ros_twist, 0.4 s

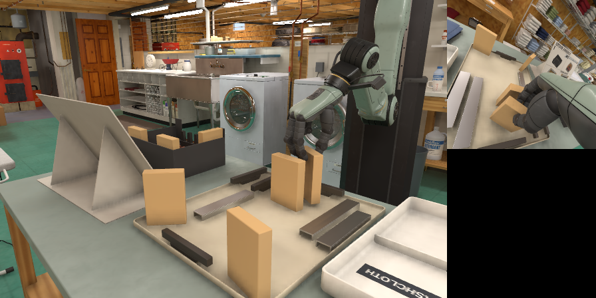R 495 -134 130, 0 0 -100, 64 -77 0, 19, tips 20 37 149, 30 75 150, 8 75 150, -14 49 71. Base. Camera 1277 37 370, -85 -45 -28, -46 89 -2

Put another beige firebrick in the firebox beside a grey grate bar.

twist: {linear: {x: -0.001, y: 0.000, z: 0.051}, angular: {x: 0.00, y: 0.00, z: 0.00}}
gripper: {position: 0.004}
thumb: {thumb_x: 0.000, thumb_y: 0.000, thumb_z: 0.000}
index: {index_x: 0.000, index_y: 0.000, index_z: 0.000}
middle: {middle_x: 0.000, middle_y: 0.000, middle_z: 0.000}
ring: {ring_x: 0.000, ring_y: 0.004, ring_z: -0.008}
cmd_vel: {linear: {x: 0.000, y: 0.000}, angular: {z: 0.000}}
